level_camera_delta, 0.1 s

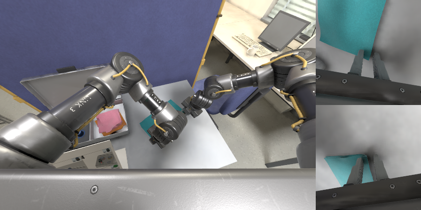R 172 654 383, -19 95 23, 64 30 -71, 24. L -17 655 216, -20 96 22, 64 29 -71, 22. Base. Head 0 56. Camera 672, 0 83 56, 100 0 0

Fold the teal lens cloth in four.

R508504492499500500501 L505502493498500498502 B500500500
